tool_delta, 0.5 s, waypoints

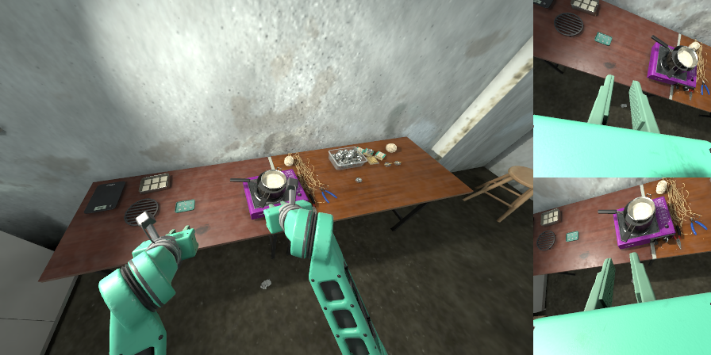R 31 472 297, -21 70 69, 96 0 29, 26. L -238 472 215, -21 70 68, 95 0 30, 26. Base. Head -17 49. Camera 867, 0 75 66, 100 0 0

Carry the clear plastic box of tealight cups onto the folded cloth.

R500500500 L500501500 B544350491
